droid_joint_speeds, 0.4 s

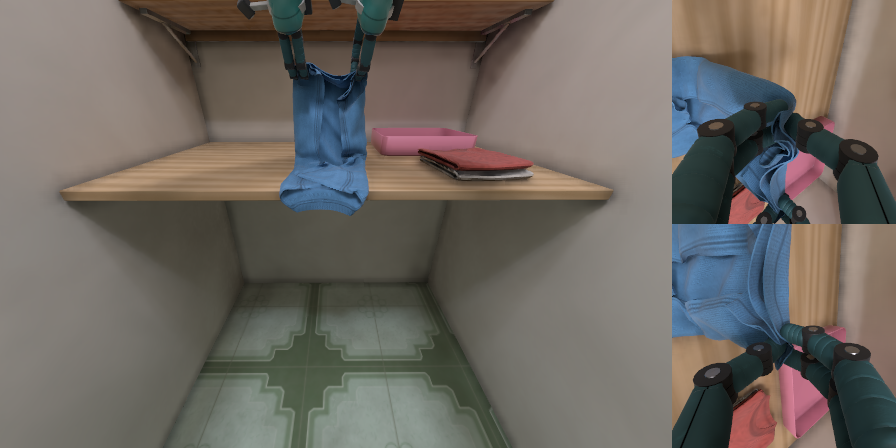R joints 121 34 -78 50 75 -60 44, 789 -28 1012, 65 15 -75, 76 2 66, 0, tips 0 -7 146, 12 5 147, -12 4 147. L joints 128 42 -97 59 -96 56 52, 783 101 1013, 65 -3 -76, 76 2 65, 0, tips 0 7 145, 12 -5 147, -12 -7 146. Torso joints 398. Base. Head 2 28. Camera 189 3 952, 88 3 -47, 3 -100 0

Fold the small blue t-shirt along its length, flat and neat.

[-0.06, -0.07, -0.02, -0.11, -0.08, 0.12, 0.02, 1.00, 0.000, 0.000, 0.000, 0.000, 0.000, 0.000, 0.000, 0.000, 0.000, -0.08, -0.06, -0.03, -0.12, -0.03, -0.17, -0.08, 1.00, 0.000, 0.000, 0.000, 0.000, 0.000, 0.000, 0.000, 0.000, 0.000, 0.000, 0.000, 0.000, 0.000, 0.00, 0.00]
